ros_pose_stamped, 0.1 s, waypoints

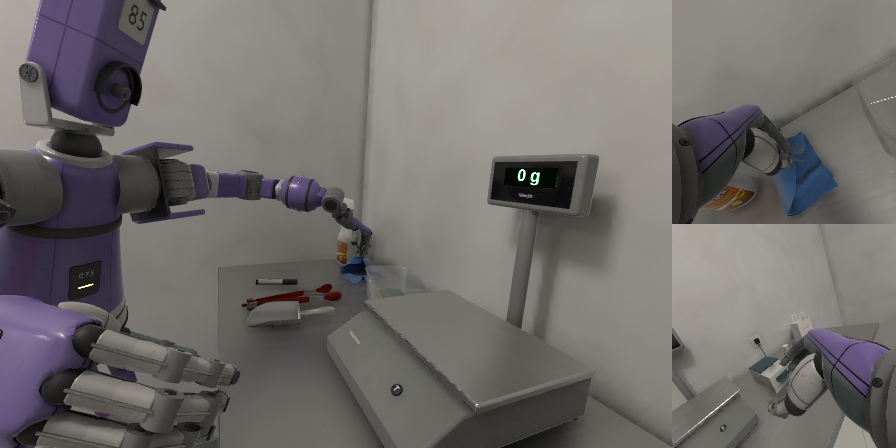R 539 -172 1141, 44 75 -50, 90 -38 22, 55, tips 15 12 124, 21 82 125, 4 82 125, -12 82 122. L 373 675 999, 2 1 -100, -64 -77 -2, 0, tips 16 -42 123, 22 -54 126, 4 -51 124, -13 -48 122. Camera 713 -319 1290, -40 90 -17, 91 41 4
right_pose: {position: {x: 0.5391, y: -0.1724, z: 1.1406}, orientation: {x: -0.688, y: -0.524, z: -0.464, w: 0.192}}
right_gripper: {position: 0.0553}
right_thumb: {thumb_x: 0.0145, thumb_y: 0.0116, thumb_z: 0.1240}
right_index: {index_x: 0.0210, index_y: 0.0818, index_z: 0.1254}
right_middle: {middle_x: 0.0040, middle_y: 0.0819, middle_z: 0.1253}
right_ring: {ring_x: -0.0124, ring_y: 0.0824, ring_z: 0.1217}
left_pose: {position: {x: 0.3725, y: 0.6753, z: 0.9993}, orientation: {x: -0.941, y: 0.338, z: -0.007, w: 0.008}}
left_gripper: {position: 0.0000}
left_thumb: {thumb_x: 0.0157, thumb_y: -0.0418, thumb_z: 0.1232}
left_index: {index_x: 0.0218, index_y: -0.0539, index_z: 0.1255}
left_middle: {middle_x: 0.0037, middle_y: -0.0506, middle_z: 0.1241}
left_ring: {ring_x: -0.0128, ring_y: -0.0480, ring_z: 0.1219}

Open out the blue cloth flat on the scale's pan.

right_pose: {position: {x: 0.5385, y: -0.1723, z: 1.1400}, orientation: {x: -0.689, y: -0.527, z: -0.458, w: 0.192}}
right_gripper: {position: 0.0555}
right_thumb: {thumb_x: 0.0146, thumb_y: 0.0113, thumb_z: 0.1240}
right_index: {index_x: 0.0210, index_y: 0.0821, index_z: 0.1255}
right_middle: {middle_x: 0.0040, middle_y: 0.0823, middle_z: 0.1253}
right_ring: {ring_x: -0.0125, ring_y: 0.0823, ring_z: 0.1217}
left_pose: {position: {x: 0.3817, y: 0.6794, z: 1.0593}, orientation: {x: -0.941, y: 0.338, z: -0.006, w: 0.008}}
left_thumb: {thumb_x: 0.0171, thumb_y: -0.0595, thumb_z: 0.1156}
left_index: {index_x: 0.0202, index_y: -0.0411, index_z: 0.1204}
left_middle: {middle_x: 0.0040, middle_y: -0.0477, middle_z: 0.1227}
